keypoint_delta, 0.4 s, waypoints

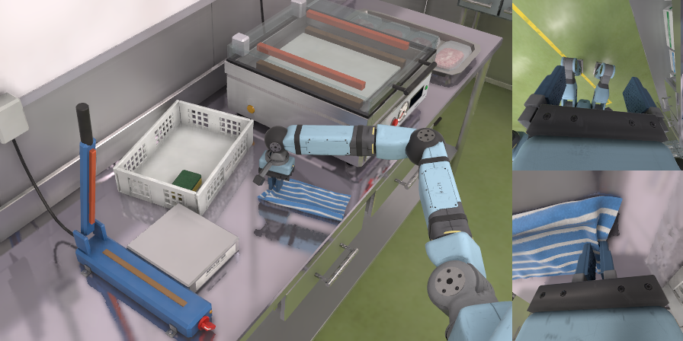R 70 1207 1302, 0 100 0, -93 0 36, 11. L -29 1040 434, 0 100 0, -15 0 99, 94. Camera 2071, 1 66 75, 100 -1 0

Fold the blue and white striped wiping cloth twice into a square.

R495504502496500501504500498 L500500501499500499499500499
